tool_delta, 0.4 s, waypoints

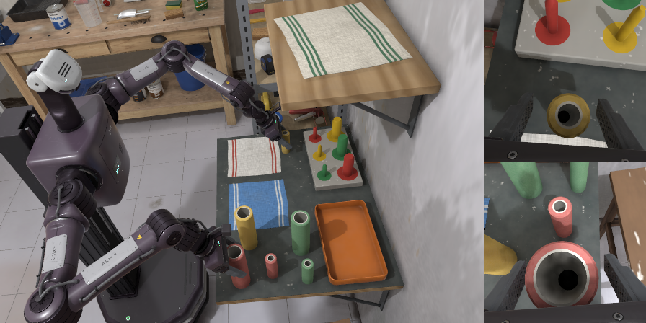R -127 980 545, 56 83 8, 15 0 -99, 84. L 53 1052 1095, 55 83 3, 6 0 -100, 69. Base. Camera 1114, -9 72 68, 99 12 0

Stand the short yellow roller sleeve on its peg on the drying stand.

R501499500 L501500501
